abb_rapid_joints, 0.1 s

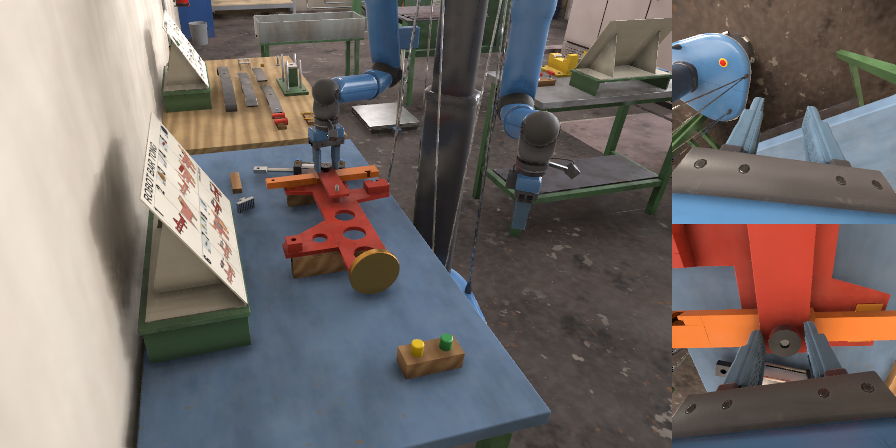R joints 10 -22 122 0 -100 120, 295 -254 118, 0 0 -100, 77 -64 0, 46. L joints 16 -3 111 0 -108 -101, 397 309 148, 0 0 -100, 99 10 0, 46. Torso joints 830. Base. Camera 1491 351 765, -76 -36 -54, -43 90 0
T_ROB_R: MoveAbsJ [10.4,-22.1,121.8,0.2,-99.6,119.5], vmax, fine, tool0;
T_ROB_R: g_MoveTo 45.9;
T_ROB_L: MoveAbsJ [16.3,-3.2,111.0,-0.1,-107.7,-100.5], vmax, fine, tool0;
T_ROB_L: g_MoveTo 45.9;
Set_torso [830.0];
Set_base [0.0,0.0,0.0];

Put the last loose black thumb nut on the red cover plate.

T_ROB_R: MoveAbsJ [10.4,-22.0,121.8,0.2,-99.6,119.8], vmax, fine, tool0;
Set_base [0.0,-0.1,0.0];
